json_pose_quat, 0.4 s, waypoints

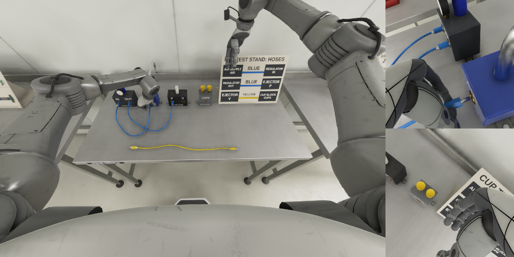R 726 -201 1165, -52 -2 -86, 86 4 -52, 43, tips 14 21 134, 25 80 135, 7 80 135, -11 81 131. L 739 265 878, 29 -21 -93, 8 -97 24, 0, tips 18 -39 121, 19 -62 121, 7 -48 68, -11 -47 60. Base. Camera 130 -1 1505, 56 -1 -83, -2 -100 0
{"right": {"position": [0.726, -0.201, 1.165], "rotation": [0.187, -0.665, -0.697, 0.192], "gripper": 0.043, "thumb": [0.014, 0.021, 0.134], "index": [0.025, 0.080, 0.135], "middle": [0.007, 0.080, 0.135], "ring": [-0.011, 0.081, 0.131]}, "left": {"position": [0.739, 0.265, 0.878], "rotation": [0.115, 0.981, 0.059, 0.142], "gripper": 0.000, "thumb": [0.018, -0.039, 0.121], "index": [0.019, -0.062, 0.121], "middle": [0.007, -0.048, 0.068], "ring": [-0.011, -0.047, 0.060]}, "base": [0.000, 0.000, 0.000]}

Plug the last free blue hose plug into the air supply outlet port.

{"right": {"position": [0.725, -0.201, 1.166], "thumb": [0.013, 0.021, 0.134], "index": [0.025, 0.079, 0.135], "ring": [-0.011, 0.080, 0.131]}, "left": {"position": [0.742, 0.264, 0.879], "thumb": [0.022, -0.071, 0.104], "index": [0.025, -0.035, 0.102], "ring": [-0.011, -0.046, 0.061]}}
